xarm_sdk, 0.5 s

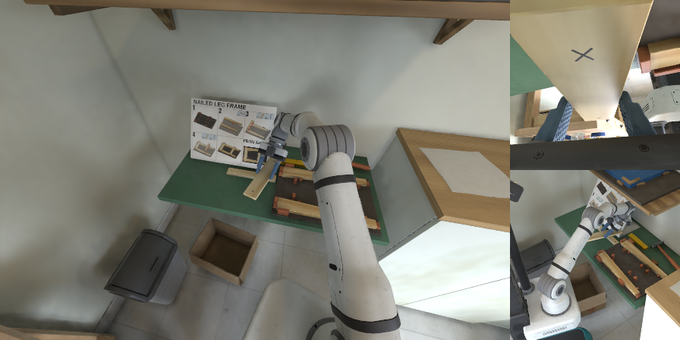R 466 406 928, -71 1 -71, -1 -100 0, 54. Base. Head 29 47. Camera -7 189 1508, 60 33 -73, 49 -87 0
arm.set_servo_cartesian([466.1, 405.5, 927.9, -179.9, 45.1, -0.5])
arm.set_gripper_position(417)
base.move(0.0, 0.0, 0.0)
head.move(29.0, 47.0)

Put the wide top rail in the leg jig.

arm.set_servo_cartesian([511.7, 322.8, 916.7, -180.4, 44.9, 15.8])
arm.set_gripper_position(340)
head.move(29.2, 47.0)
